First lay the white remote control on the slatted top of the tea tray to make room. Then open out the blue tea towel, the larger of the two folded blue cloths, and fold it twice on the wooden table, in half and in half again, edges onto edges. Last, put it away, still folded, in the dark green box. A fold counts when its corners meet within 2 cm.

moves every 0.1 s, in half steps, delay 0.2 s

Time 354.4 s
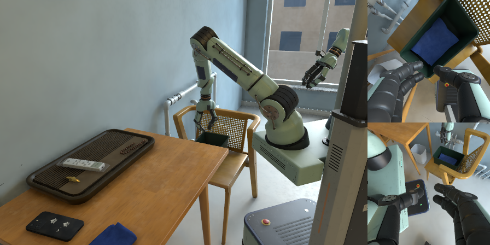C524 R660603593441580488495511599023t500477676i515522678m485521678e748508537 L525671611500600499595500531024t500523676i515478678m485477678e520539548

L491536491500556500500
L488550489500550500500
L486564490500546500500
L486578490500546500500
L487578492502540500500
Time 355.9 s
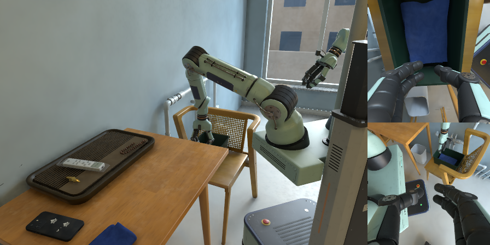C524 R660603593441580488495511599023t500477676i515522678m485521678e748508537 L520699607500600499589500454024t500524677i515478679m485478678e511559553

L502554502502500502500m500499500e499540518
L502554502
L500554500i500499500m500499500
L500554502
L500548502
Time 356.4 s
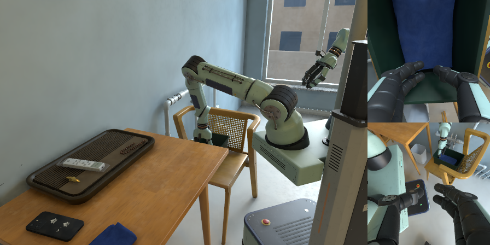C524 R660603593441580488495511599023t500477676i515522678m485521678e748508537 L520715608500600500589500455021t500523677i515480678m485479678e510572558

L500538502
L500522500
hold
hold
hold
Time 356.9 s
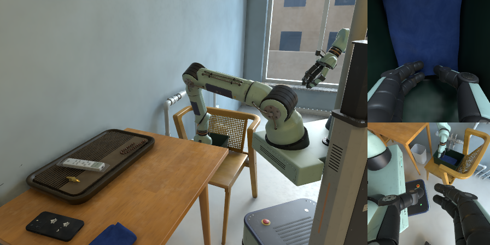C524 R660603593441580488495511599023t500477676i515522678m485521678e748508537 L520723608500600500589500455021t500523677i515479678m485479678e510579561

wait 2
L500504500
L500510500
L500512500
L500512500
L500512500
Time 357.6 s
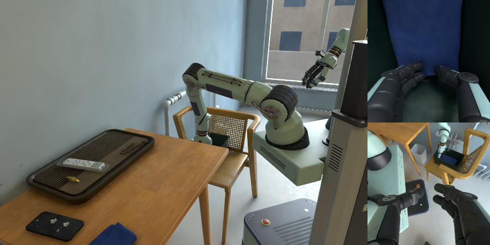C524 R660603593441580488495511599023t500477676i515522678m485521678e748508537 L520724608500600500589500455021t500523677i515479678m485479678e510580561

L500512500
L500512500
L500512500
L500512500
L500500500
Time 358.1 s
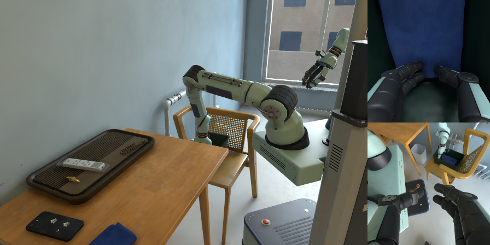C524 R660603593441580488495511599023t500477676i515522678m485521678e748508537 L520727608500600500589500454021t500522677i515479678m485479678e510583562

hold
Li500499500
Lm500499501
hold
hold
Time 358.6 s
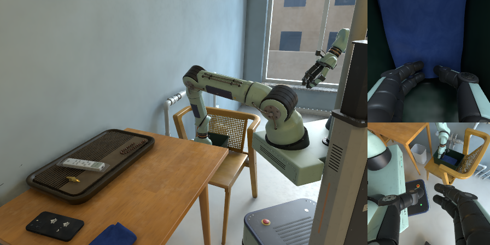C524 R660603593441580488495511599023t500477676i515522678m485521678e748508537 L520727608500600500589500454021t500522676i515479678m485480678e510582562

Lt500499500i500500501m500501500
Lt500495500i500504500m500505500
hold
Lt500495500i500505500m500505500
Lt500495500i500505500m500506500
Lt500495500i500505500m500506500
Lt500495500i500505500m500506500
Lt500494500i500505500m500506500
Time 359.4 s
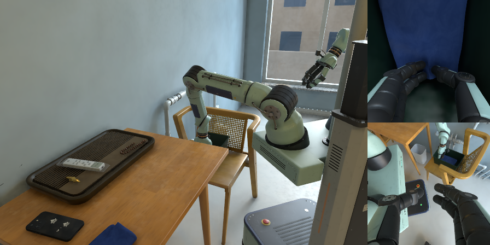C524 R660603593441580488495511599023t500477676i515522678m485521678e748508537 L520727608500600500589500454008t500516677i515485678m485486679e510582562

Lt500494500i500506500m500507500
L500502498t500493499i500506499m500507499
L500502498t500498499i500507499m500508498
Li500507499m500504498
Li500507499
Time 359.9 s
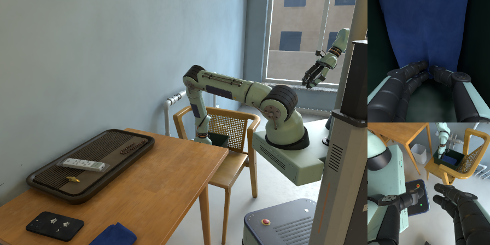C524 R660603593441580488495511599023t500477676i515522678m485521678e748508537 L520727608500600500589501454000t500511678i515489679m485490680e510582562

Lt500496498i500502498m500504498
L502500498t500493498i500504498m500506498
Lt500490496i500506497m500508497
L500502500t500490496i500507497m500509496
hold
hold
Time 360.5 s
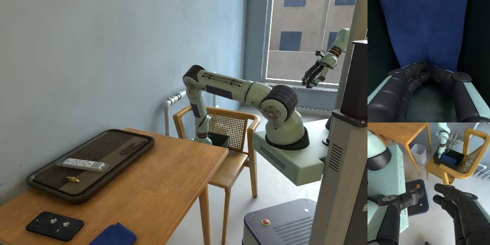C524 R660603593441580488495511599023t500477676i515522678m485521678e748508537 L520727608500600500589501454000t500511677i515492678m485492679e510582562

hold
L500494498
L497484496
L497478496
L498478498
L498486498
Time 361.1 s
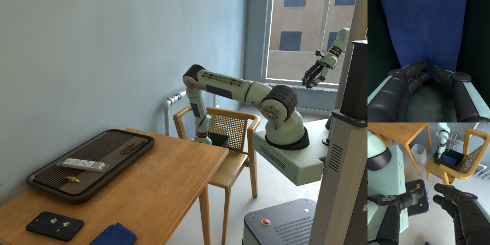C524 R660603593441580488495511599023t500477676i515522678m485521678e748508537 L520726608500600500589500455000t500511677i515492678m485492679e510581561

hold
hold
hold
L499510504
L499518508
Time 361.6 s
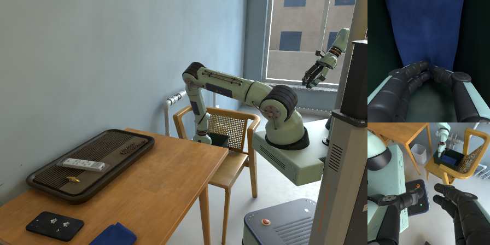C524 R660603593441580488495511599023t500477676i515522678m485521678e748508537 L520723607500600500589500455000t500511677i515493678m485493679e510578560

L499516506
hold
hold
hold
hold
Lm500508497
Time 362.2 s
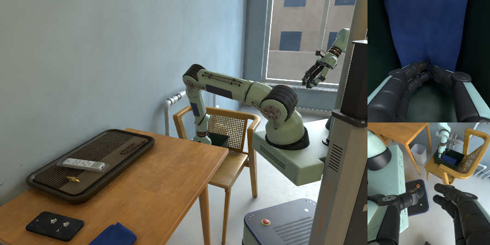C524 R660603593441580488495511599023t500477676i515522678m485521678e748508537 L519725608500600500589500455000t500511677i515493678m485493679e510581561

Lt500495497i500502498m500504498
Lt500502499i500495500m500496499
Lt500507499i500491500m500491499
Lt500508500i500490501m500490500
hold
Li500497500
Lm500499500
hold
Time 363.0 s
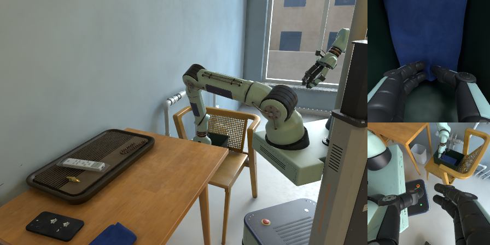C524 R660603593441580488495511599023t500477676i515522678m485521678e748508537 L519725608500600500589500455013t500519676i515483678m485483678e510581561

hold
L500482498
L499464496
L502452498
L502450498
L502442498
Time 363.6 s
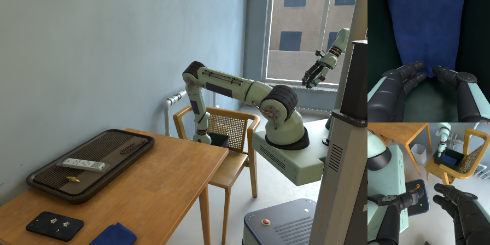C524 R660603593441580488495511599023t500477676i515522678m485521678e748508537 L519720608500600500589501455015t500519676i515482678m485482678e510578560

L501436496e496452474
L504432497
L502434498
L502442500
L501456496
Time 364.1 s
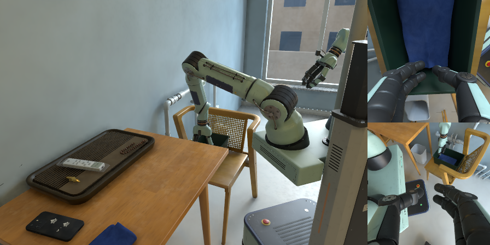C524 R660603593441580488495511599023t500477676i515522678m485521678e748508537 L520705607499600501589501455015t500519676i515482678m485482678e510565555

L500476498
hold
L500500500
L500500500
hold
